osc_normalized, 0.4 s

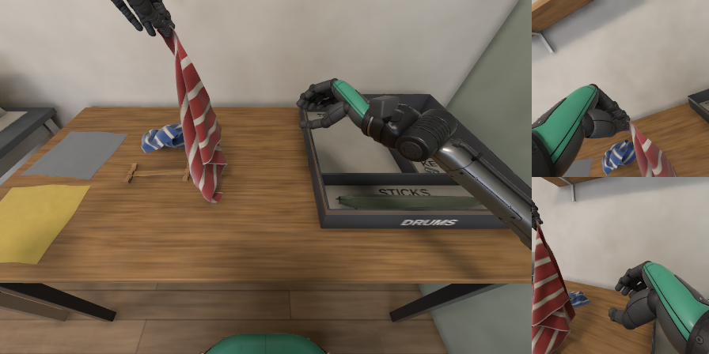R 527 -83 288, 35 72 -60, 85 2 52, 31, tips 15 24 124, 21 69 125, 4 69 125, -13 70 122, -28 72 109. L 562 175 438, 47 -23 -85, -88 -12 -46, 0, tips 15 -40 126, 23 -50 126, 4 -50 127, -13 -46 122, -28 -49 109. Base. Head 0 43. Camera 120 0 535, 67 0 -74, 0 -100 0

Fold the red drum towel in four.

[-0.070, -0.033, -0.197, 0.291, -0.070, -0.257, 0.35, 0.000, 0.000, 0.000, 0.000, 0.000, 0.000, 0.000, 0.000, 0.000, 0.000, 0.000, 0.000, 0.000, 0.000, 0.000, 0.000, 0.000, 0.000, 0.000, 0.000, 0.000, 1.00, 0.000, 0.000, 0.000, 0.000, 0.000, 0.000, 0.000, 0.000, 0.000, 0.000, 0.000, 0.000, 0.000, 0.000, 0.000, 0.000, 0.000, 0.000, 0.000, 0.000]
